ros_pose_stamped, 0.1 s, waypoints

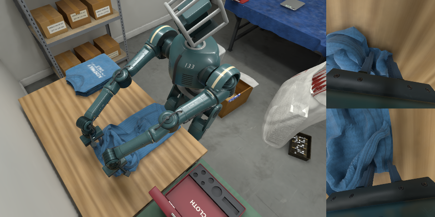R 626 -110 816, -2 8 -100, 100 0 -2, 35. L 619 93 816, -4 -7 -100, 100 1 -4, 34. Base. Camera 696 541 1871, -39 -46 -80, -76 65 0
right_pose: {position: {x: 0.6264, y: -0.1101, z: 0.8159}, orientation: {x: -0.707, y: -0.706, z: -0.022, w: 0.033}}
right_gripper: {position: 0.0346}
left_pose: {position: {x: 0.6194, y: 0.0929, z: 0.8158}, orientation: {x: 0.704, y: 0.709, z: -0.040, w: 0.012}}
left_gripper: {position: 0.0339}
base: {forward: 0.0000, left: 0.0000, turn_left: 0.000}

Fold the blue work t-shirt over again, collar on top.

right_pose: {position: {x: 0.6265, y: -0.1099, z: 0.8118}, orientation: {x: -0.706, y: -0.707, z: -0.022, w: 0.035}}
right_gripper: {position: 0.0341}
left_pose: {position: {x: 0.6180, y: 0.0944, z: 0.8098}, orientation: {x: 0.704, y: 0.709, z: -0.038, w: 0.011}}
left_gripper: {position: 0.0334}
base: {forward: -0.0003, left: 0.0000, turn_left: 0.000}
